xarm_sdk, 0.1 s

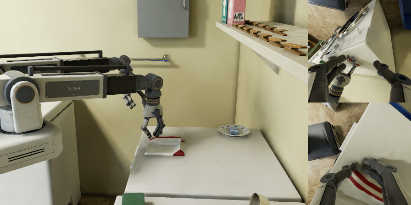R 595 -203 19, 5 8 -100, 98 -17 3, 13, tips 0 -16 145, 12 15 147, -12 14 146. L 660 -19 101, -12 -66 -74, 98 5 -20, 65, tips 0 42 146, 12 -40 147, -12 -40 147. Camera -296 -1256 575, 62 73 -28, 76 -65 -1
right.set_servo_cartesian([594.8, -203.0, 18.7, 178.0, -4.8, 80.4])
right.set_gripper_position(90)
right.move_thumb(0.0, -15.8, 145.4)
right.move_index(11.5, 14.7, 146.6)
right.move_middle(-11.5, 14.5, 146.1)
left.set_servo_cartesian([660.2, -18.7, 101.1, -164.6, 40.0, 103.1])
left.set_gripper_position(437)
left.move_thumb(0.0, 41.7, 145.8)
left.move_index(11.5, -40.3, 146.8)
left.move_middle(-11.5, -40.3, 146.7)

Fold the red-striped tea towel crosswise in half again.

right.set_servo_cartesian([596.4, -203.2, 22.4, 178.2, -4.8, 80.6])
right.set_gripper_position(91)
right.move_thumb(0.0, -15.1, 145.8)
right.move_index(11.5, 14.8, 146.5)
right.move_middle(-11.5, 14.8, 147.0)
left.set_servo_cartesian([660.3, -18.7, 101.1, -164.6, 40.0, 103.1])
left.move_thumb(0.0, 41.5, 145.6)
left.move_index(11.5, -40.1, 146.7)
left.move_middle(-11.5, -40.4, 146.4)
